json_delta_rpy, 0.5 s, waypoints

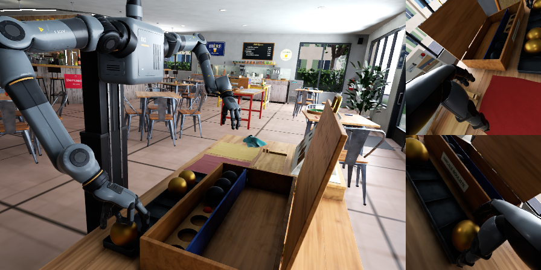R 299 -481 66, 0 1 -100, 94 35 1, 92, tips 17 -8 123, 29 101 125, 6 101 124, -13 40 67. L 440 230 223, 0 0 -100, -71 71 0, 89, tips 17 6 124, 28 -100 125, 6 -100 125, -13 -40 66. Base. Camera 658 -1013 495, -26 93 -26, 96 29 6

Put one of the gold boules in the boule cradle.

{"right": {"position": {"x": 0.5, "y": -0.6, "z": -16.5}, "rotation": {"roll": -0.1, "pitch": 0.0, "yaw": -0.1}, "grip": 0.94, "thumb": {"thumb_x": 0.1, "thumb_y": 2.5, "thumb_z": 0.0}, "index": {"index_x": -0.1, "index_y": -1.5, "index_z": 0.0}, "middle": {"middle_x": 0.0, "middle_y": -1.4, "middle_z": 0.0}, "ring": {"ring_x": -0.1, "ring_y": 0.0, "ring_z": 0.1}}, "left": {"position": {"x": 0.0, "y": 0.1, "z": -0.1}, "thumb": {"thumb_x": 0.0, "thumb_y": -0.7, "thumb_z": -0.1}, "index": {"index_x": -0.3, "index_y": 0.8, "index_z": 0.1}, "middle": {"middle_x": 0.0, "middle_y": -0.2, "middle_z": 0.0}, "ring": {"ring_x": -0.2, "ring_y": 0.3, "ring_z": -0.4}}}
